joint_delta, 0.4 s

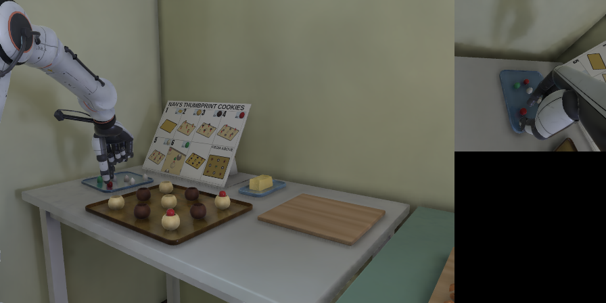R joints -31 21 90 -2 37 -21, 631 392 48, 0 0 -100, 79 62 0, 16, tips 21 40 177, 21 93 179, 9 61 105, -14 57 93, -30 56 85. Torso joints 320. Base. Camera -85 -568 343, 81 56 -19, 57 -82 -1

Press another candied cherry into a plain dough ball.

R498519500508477505492t500505500i501493500m500500500r500500500l500500500 B500500500
